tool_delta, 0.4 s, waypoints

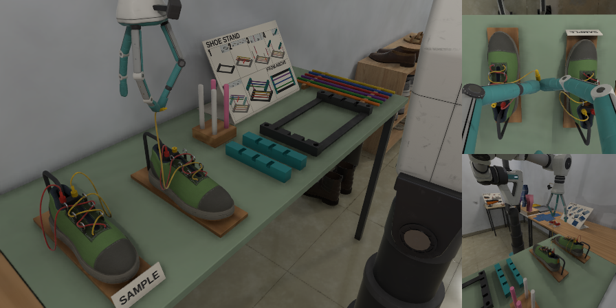R -134 292 618, 6 100 -7, -95 3 -31, 65, tips 0 -4 199, 5 3 199, -93 53 196. Camera 1419, 0 54 84, 100 -1 0

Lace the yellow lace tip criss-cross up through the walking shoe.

R482508542499491466499t500507498i493491496m501500500
